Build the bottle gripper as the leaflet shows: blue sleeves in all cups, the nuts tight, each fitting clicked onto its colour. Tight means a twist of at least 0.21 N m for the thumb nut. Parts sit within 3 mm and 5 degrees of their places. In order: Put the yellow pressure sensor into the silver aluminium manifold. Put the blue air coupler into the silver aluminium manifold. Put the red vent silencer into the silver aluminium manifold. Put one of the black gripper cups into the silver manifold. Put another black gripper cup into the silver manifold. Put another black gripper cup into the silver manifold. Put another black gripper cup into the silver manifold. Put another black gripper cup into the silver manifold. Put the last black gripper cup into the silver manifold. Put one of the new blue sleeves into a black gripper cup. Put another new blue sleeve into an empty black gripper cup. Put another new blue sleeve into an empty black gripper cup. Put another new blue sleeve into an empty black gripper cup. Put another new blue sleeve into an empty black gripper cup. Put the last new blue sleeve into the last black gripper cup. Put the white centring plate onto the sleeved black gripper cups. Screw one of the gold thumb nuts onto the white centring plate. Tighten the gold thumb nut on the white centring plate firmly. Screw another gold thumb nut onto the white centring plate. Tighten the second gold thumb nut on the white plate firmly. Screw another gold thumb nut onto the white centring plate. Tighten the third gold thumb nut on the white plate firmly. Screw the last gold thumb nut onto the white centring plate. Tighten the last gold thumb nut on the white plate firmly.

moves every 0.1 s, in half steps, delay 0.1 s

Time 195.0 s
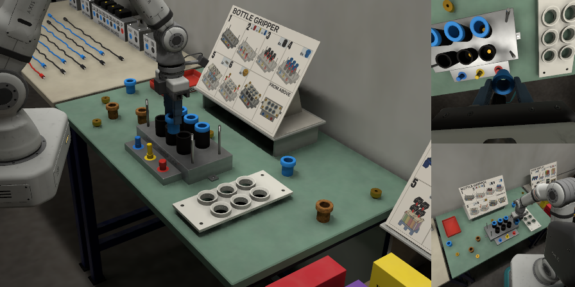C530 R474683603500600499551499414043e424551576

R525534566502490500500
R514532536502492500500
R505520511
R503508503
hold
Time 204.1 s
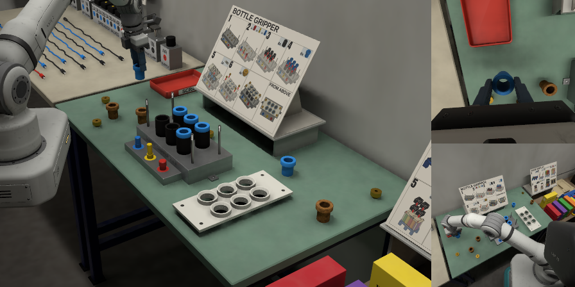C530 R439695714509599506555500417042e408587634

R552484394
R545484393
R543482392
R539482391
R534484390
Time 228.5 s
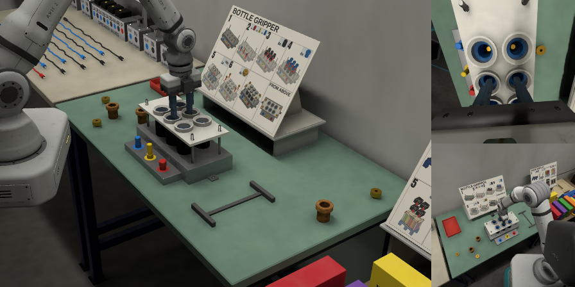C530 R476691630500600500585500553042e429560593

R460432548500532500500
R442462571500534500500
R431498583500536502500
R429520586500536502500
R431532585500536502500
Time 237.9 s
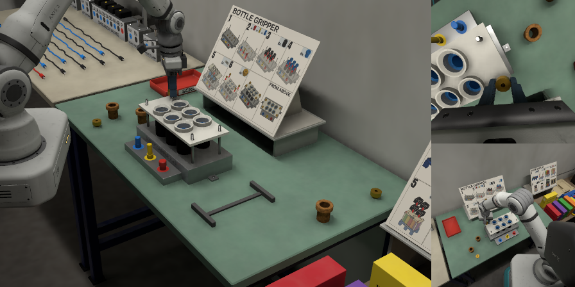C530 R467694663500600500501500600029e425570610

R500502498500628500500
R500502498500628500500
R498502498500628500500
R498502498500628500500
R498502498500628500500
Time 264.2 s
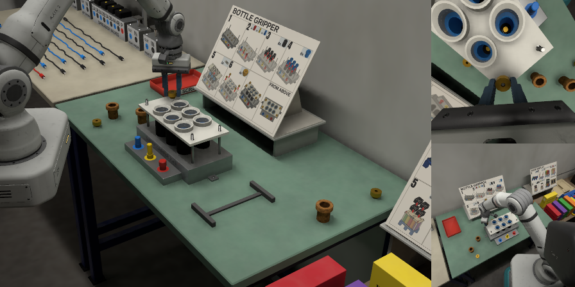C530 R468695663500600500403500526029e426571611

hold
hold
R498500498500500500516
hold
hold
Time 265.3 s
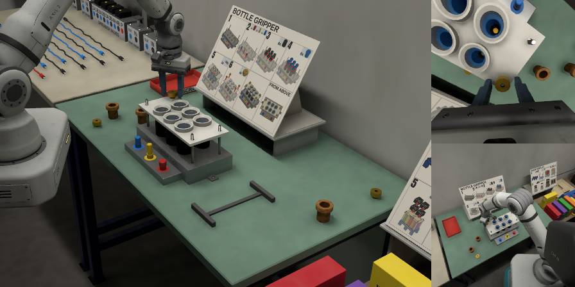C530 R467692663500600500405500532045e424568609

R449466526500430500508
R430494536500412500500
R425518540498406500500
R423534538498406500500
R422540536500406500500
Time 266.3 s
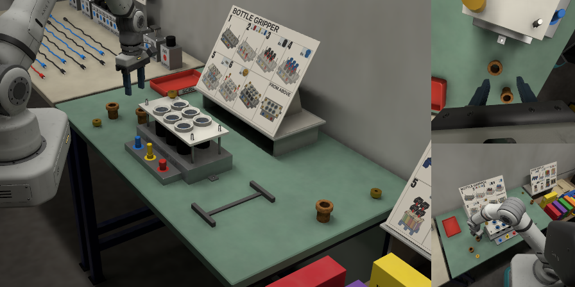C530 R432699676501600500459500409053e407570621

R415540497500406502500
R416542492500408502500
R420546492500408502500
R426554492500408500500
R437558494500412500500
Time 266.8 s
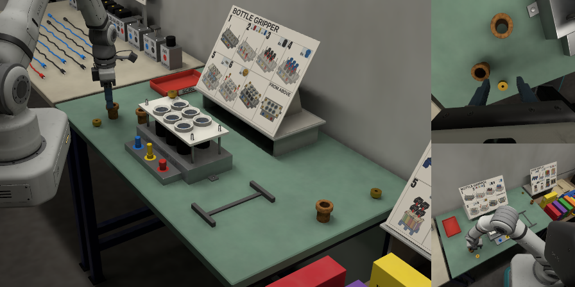C530 R411711675500600500539500408053e397574628

R457552493500432500500
R481538496500454502500
R496520499500476502500
R500506500
hold
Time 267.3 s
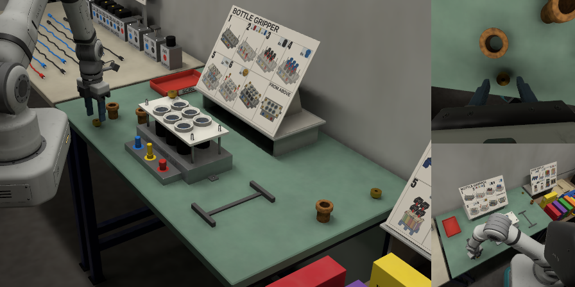C530 R404721674500600500575500434053e395579632

hold
R500500500
R500506500500510500490
R500514500500524500500
R500522500500528500500
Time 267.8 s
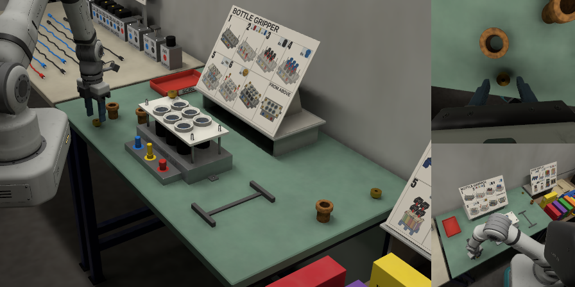C530 R404721674500600500572500431049e395580633

R500526500
R500522500
hold
R500502500
hold
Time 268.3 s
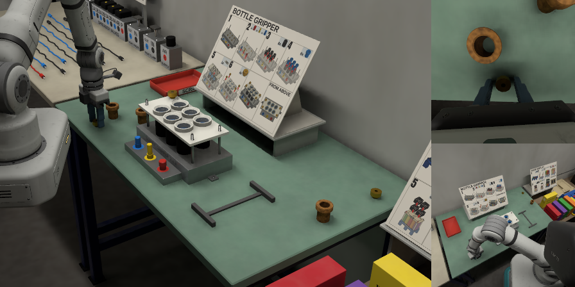C530 R404726674500600500565500424043e396583635

R500500500500500500460
R500500500500500500460
R500498500500500500460
R500498498500500500465
hold
R500500500
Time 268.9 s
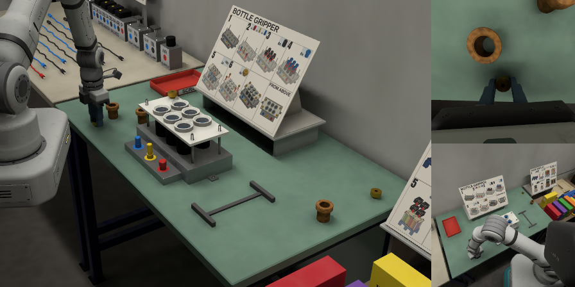C530 R404726674500600500565500424029e396583635

R500486500
R500464500
R500444500
R500438500
R500450500
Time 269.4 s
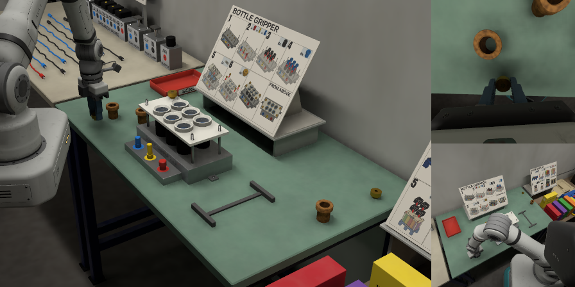C530 R404717674500600500565500424029e395576630

R500474500
hold
R500500500
hold
R500496500500496500500
R503484497500480500500
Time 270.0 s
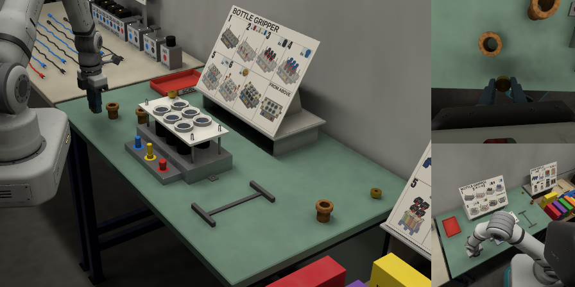C530 R404713674500600500565500424029e394574628

R509470496500458500500
R520456489500432500500
R531450483500412500500
R542450478500404500500
R548454475500402500500
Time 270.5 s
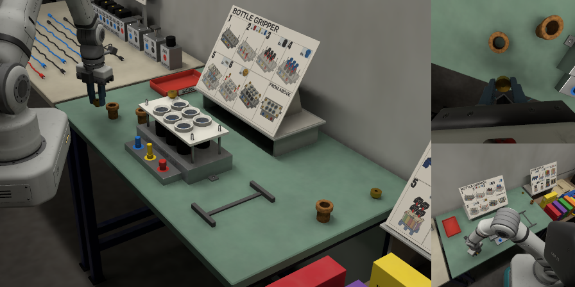C530 R409704671500600500594500467029e397566621

R550458474500402498500
R549460472500402498500
R551462472500402500500
R551462472500404500500
R551464472500402500500
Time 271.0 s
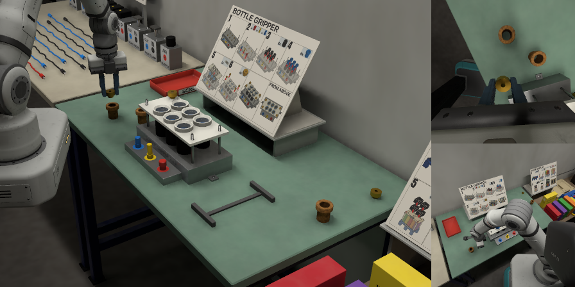C530 R421694664499600500587500550029e402560612

R551464474500402498500
R553464473500402500500
R553464473500402500500
R553464472500402500500
R553466472500402498500
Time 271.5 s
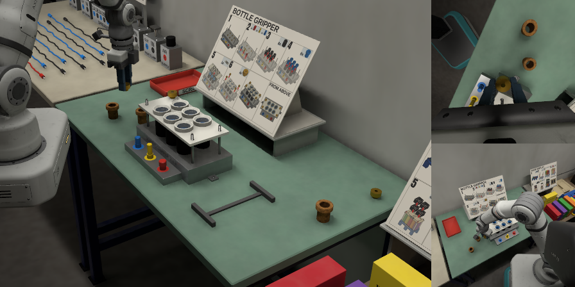C530 R435685658499600500519500598029e407555603

R555470471500402498500
R555476471500404500500
R546490475500420500500
R531502483500438500500
R515506493500464500500
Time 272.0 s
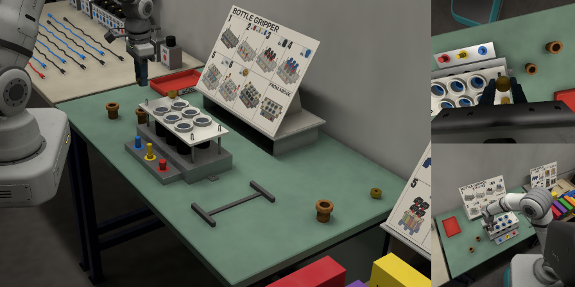C530 R447680651500600500445500583029e411554598

hold
R500500500
hold
hold
R500514500
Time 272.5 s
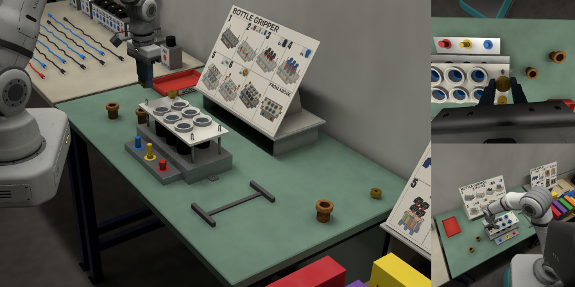C530 R449680650500600500436500577029e411554598

R502528500
R502540500
R502542500
R500540498
R500532500
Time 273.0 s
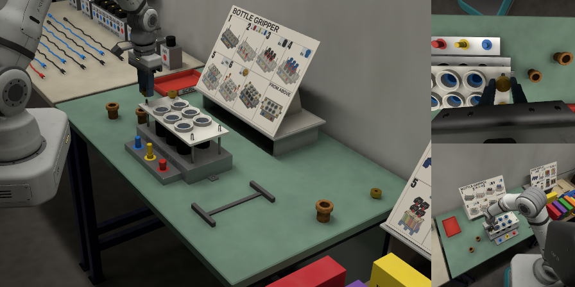C530 R449689650500600500436500577029e415558603

R500524500
R500518500
R500510500
hold
hold
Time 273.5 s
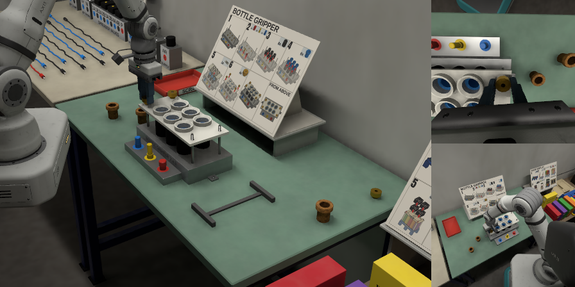C530 R449694650499600500436500577029e416560605

R502502500
R502504500
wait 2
R502504500500550498500
R502504500500598498500
R502504500500624500500
R502504498500628500500
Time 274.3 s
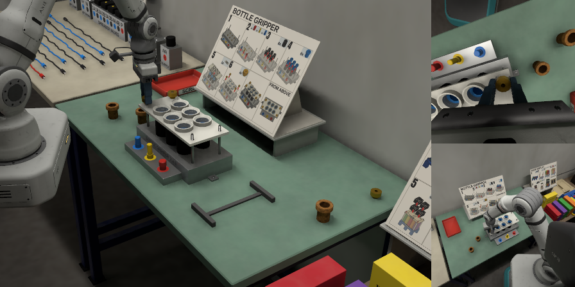C530 R449694650500600500484500599029e416560605

R502504498500628500500
R500504498500628500500
R499504496500628500500
R499504496500628500500
R497504497500628500500
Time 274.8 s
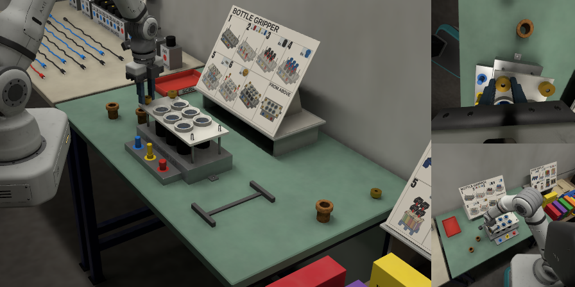C530 R449694650500600500582500558029e416560605

R497504497500628500500
R497504497498628500500
R497504497498628500500
R496504499500628502500
R496504499500628502500
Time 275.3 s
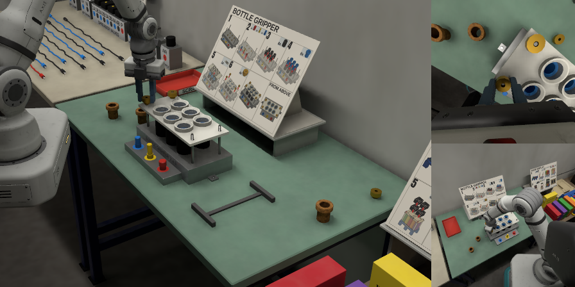C530 R449694650500600500588500453029e416560605

R496504499500628502500
R496504499500628502500
R496504501500628502500
R496504501500628502500
R496504501500628502500
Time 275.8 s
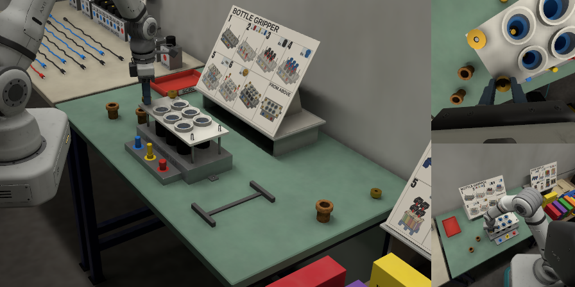C530 R449694650501600500497500400029e416560605

R497504503500628502500
R497504503500628502500
R498504502502628502500
R498504502502628500500
R498504502502628500500
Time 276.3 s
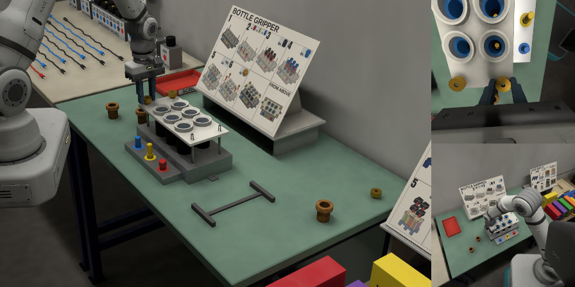C530 R449694650500600500409500458029e416560605

R500504502500628500500
R500504502500620500500
R500504502502580500500
hold
hold
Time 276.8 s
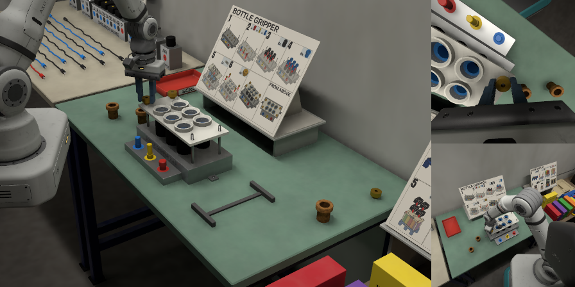C530 R449694650500600500406500535029e416560605

hold
R500504502500502500515
R500504502500502500509
hold
hold
R500500498500472500500
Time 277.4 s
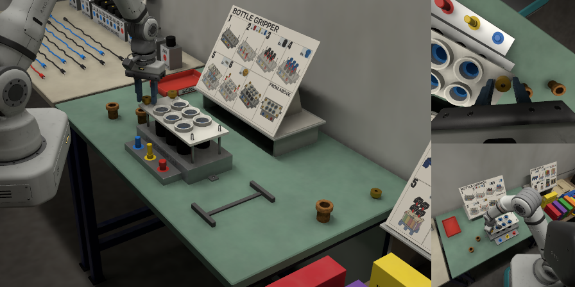C530 R449694651500600500407500536038e417561605

R498500498500426500500
R498500498500390500500
R498498498500376500500
R500498500500374500500
R500500500500374500500
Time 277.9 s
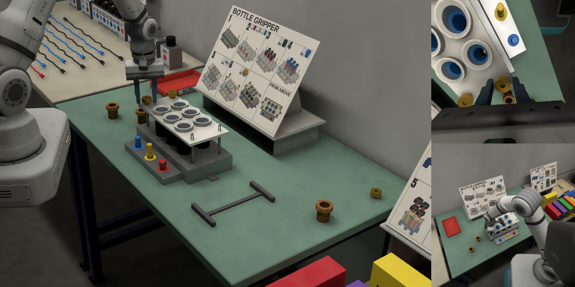C530 R448694650500600500408500461038e416561605

R500500500500374500500
R500500498500374500500
R500498500500374500500
R500498500500374500500
R500498500500372500500
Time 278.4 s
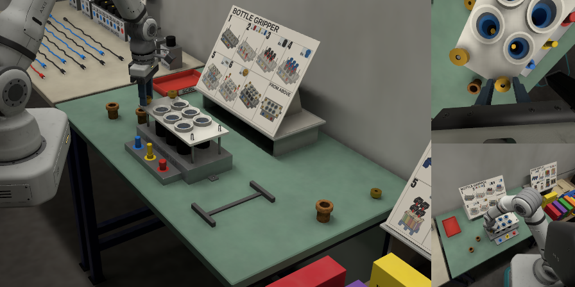C530 R449694650500600500493500400038e416560605

R500500500500372500500
R500500500500374500500
R500500500500374500500
R500500500500374500500
R500500500500374500500
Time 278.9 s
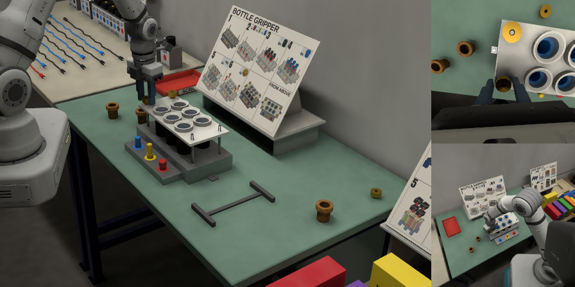C530 R449694650500600500586500450038e416560605

R500500500500374498500
R500498500500374498500
R500498498500374500500
R500498500500374500500
R500500500500374500500
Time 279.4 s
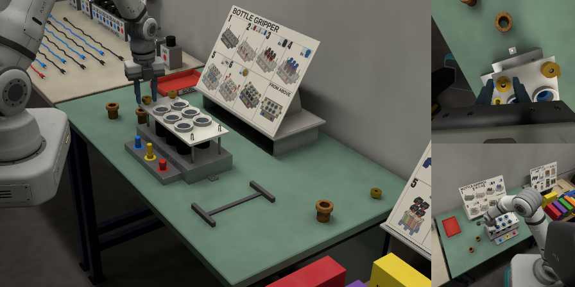C530 R449694650500600500584500555038e416560605

R500500500500374500500
R500500500500374500500
R500498500500374500500
R500498500500372500500
R500498500502372500500
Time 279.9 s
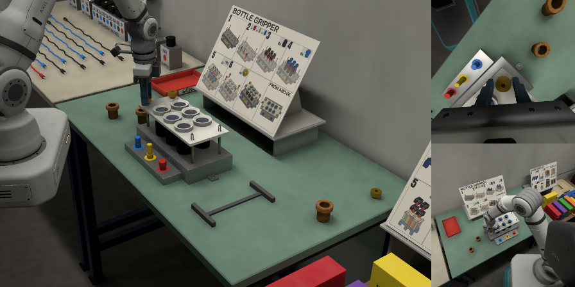C530 R449694650500600500489500599038e416560605

R500500500502400500463
R500500500500448500500
hold
hold
R498500500500528500500
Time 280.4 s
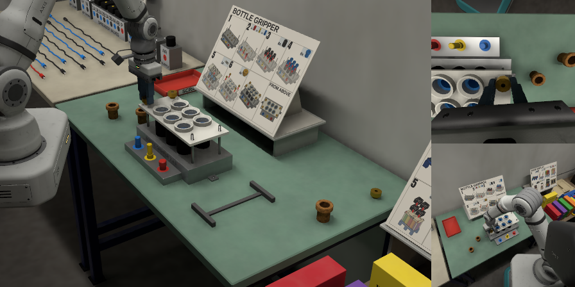C530 R449694650500600500437500578029e416560605

R498500500500574500500
R500500500500610500500
R500500500500624500500
R500500500500626500500
R500500500500626500500
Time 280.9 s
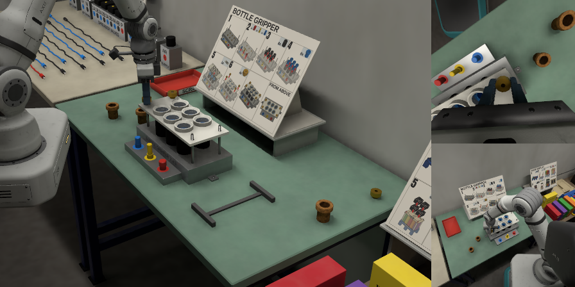C530 R449694650500600500508500600029e416560605

R500500500500628500500
R500500500500628500500
R500500500500626500500
R500500498500626500500
R498500498500626500500
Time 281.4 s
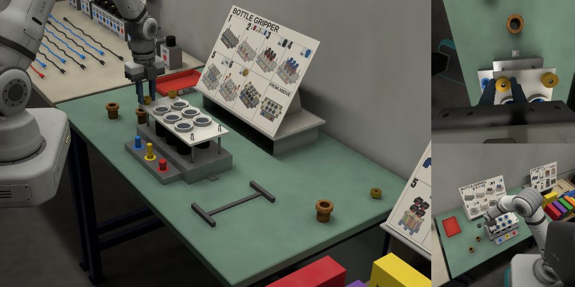C530 R449694650500600500593500538029e416560605

R498500498500626502500
R498500498500626502500
R498500498500628502500
R498500498500628502500
R498500498500626502500
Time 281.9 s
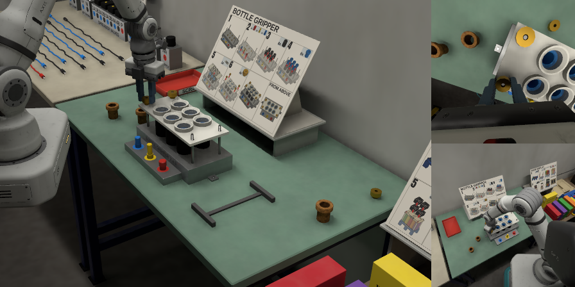C530 R449694650500600500575500434029e416560605

R498500498500626502500
R498500498500626502500
R498500500500626502500
R498500500500626502500
R498500500500628500500
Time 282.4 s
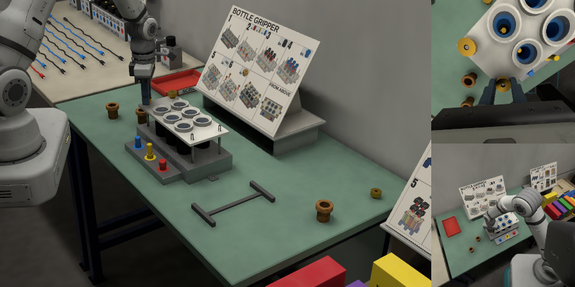C530 R449694650500600500475500403029e416560605

R498500500500628500500
R498500500502626500500
R498500500502626500500
R498500500500626500500
R498500500500626500500
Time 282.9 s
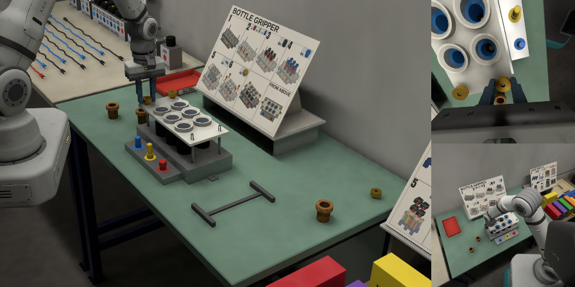C530 R449694650500600500402500480029e416560605

R498500500502600500500
R498500500500554500500
hold
hold
hold
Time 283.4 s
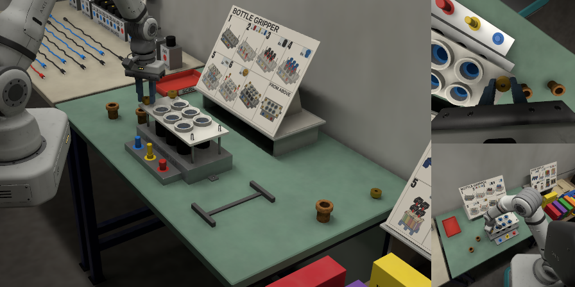C530 R449694650500600500407500536029e416560605

R498500500500500500514
R498500500500500500509
hold
hold
R502500500500472500500
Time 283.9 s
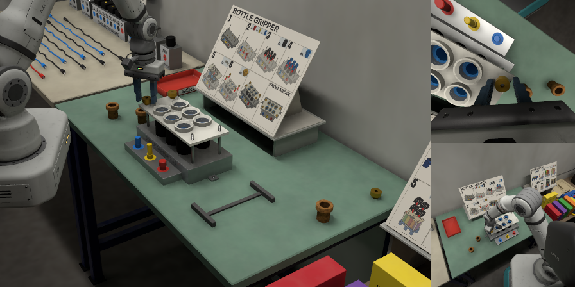C530 R448694650500600500407500536038e416560605

R500500500500426500500
R500500500500390500500
R500500500500376500500
R500498500500374500500
R500498500500374500500
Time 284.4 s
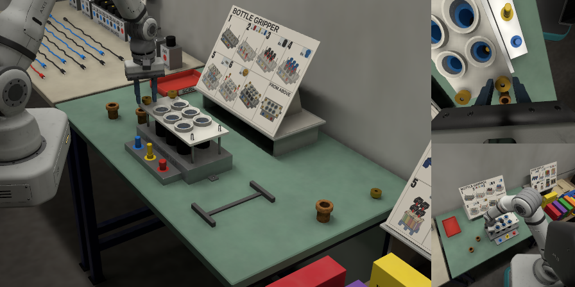C530 R449694650500600500413500451038e416560605

R500500500500374500500
R500500500500374500500
R500500498500374500500
R500500498500372500500
R500500500500372500500
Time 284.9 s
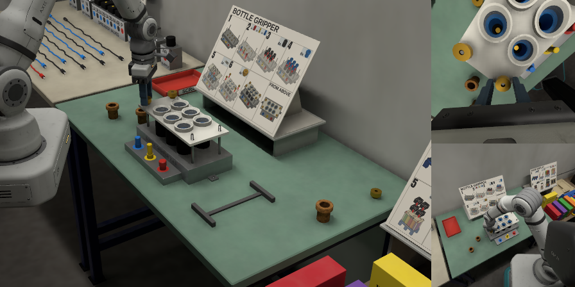C530 R449694650500600500505500400038e416560605

R500500500500374500500
R500500500500374500500
R500500500500374500500
R500500500500374500500
R500500500500374500500
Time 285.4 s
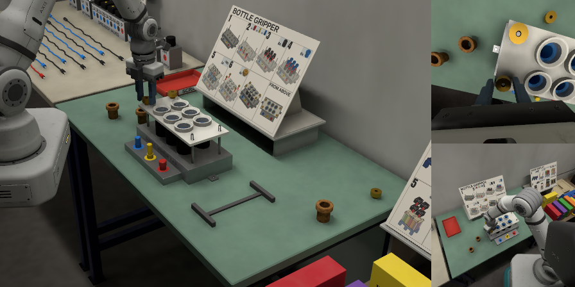C530 R449694650500600501591500459038e416560605

R500498500500374498500
R500498500500374498500
R500500500500374500500
R500500500500374500500
R500500500500374500500
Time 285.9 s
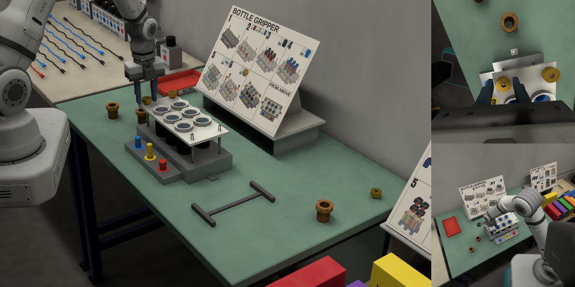C530 R449694650500600500577500563038e417560605

R498498500500372498500
R500500500500374500500
R500500500500374500500
R500500500500374500500
R500500500502374500500
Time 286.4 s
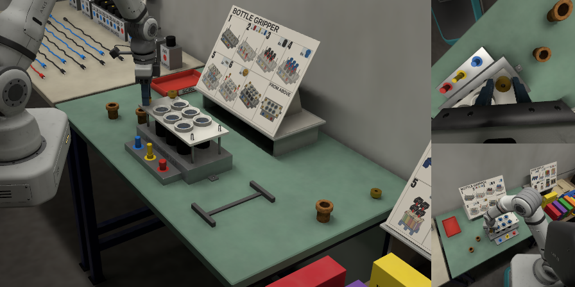C530 R449694650500600500477500597038e416560605

R500500500502400500463
R500500498500446500500
hold
hold
hold
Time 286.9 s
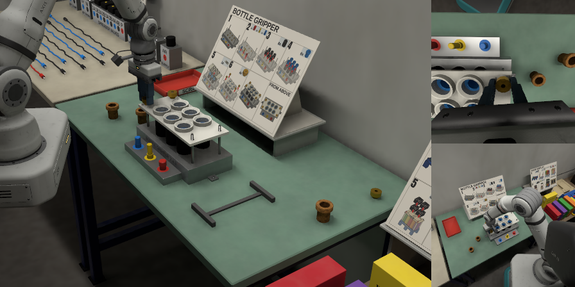C530 R449694650500600500437500577029e416560605

hold
R500498500500528500500
R500498500500574500500
R500500500500610500500
R500500500500624500500
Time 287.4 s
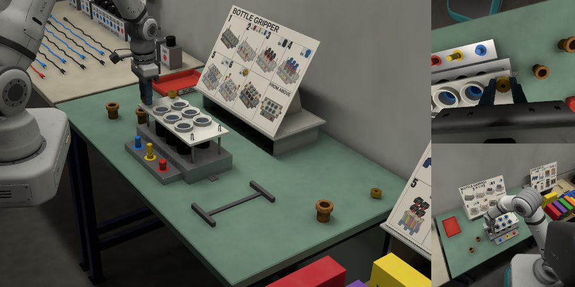C530 R449694650500600500475500597029e416560605

R500500500500626500500
R500500500500626500500
R500500500500626500500
R500500498500628500500
R500500498500628500500
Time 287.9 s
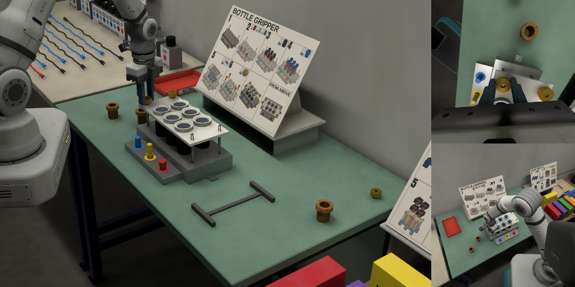C530 R449694650500600500575500566029e416560605

R500500498500626500500
R500500498500626500500
R500500498500626500500
R500500498500626500500
R498500498500626500500
